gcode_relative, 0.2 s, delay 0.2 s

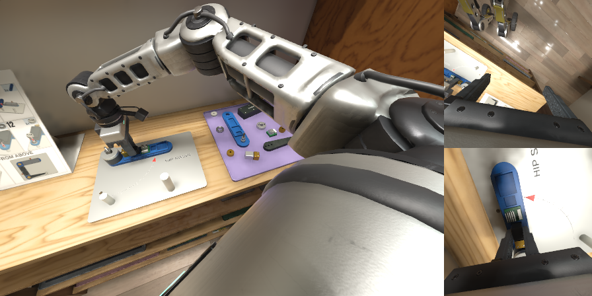R 534 -48 46, 1 0 -100, -92 39 -1, 21. L 300 310 353, 0 0 -100, 0 100 0, 110. Base. Head -42 50. Camera 97 -52 434, 48 -43 -77, -67 -74 0

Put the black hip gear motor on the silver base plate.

T1 G91 G1 X-0.5 Y0.4 Z-1.2 A0.0 B0.0 C0.0 S0.0
